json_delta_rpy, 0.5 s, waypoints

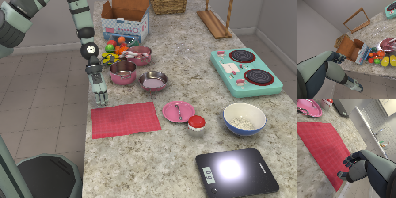R 234 -469 59, 0 2 -100, -55 -83 -2, 26, tips 13 20 104, 18 59 105, 3 59 105, -10 59 102. L 473 -75 445, 0 0 -100, -100 0 0, 81, tips 13 10 103, 18 -89 104, 3 -89 105, -11 -90 102. Camera -316 -1137 741, 61 49 -63, 61 -79 -3

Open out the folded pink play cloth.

{"right": {"position": {"x": -16.1, "y": 30.2, "z": -25.6}, "rotation": {"roll": 0.5, "pitch": 0.0, "yaw": -11.4}, "thumb": {"thumb_x": -0.1, "thumb_y": -0.7, "thumb_z": -0.1}, "middle": {"middle_x": 0.1, "middle_y": 0.5, "middle_z": 0.3}}, "left": {"position": {"x": -0.2, "y": -0.1, "z": 0.0}, "rotation": {"roll": -0.1, "pitch": -0.1, "yaw": 0.0}}}
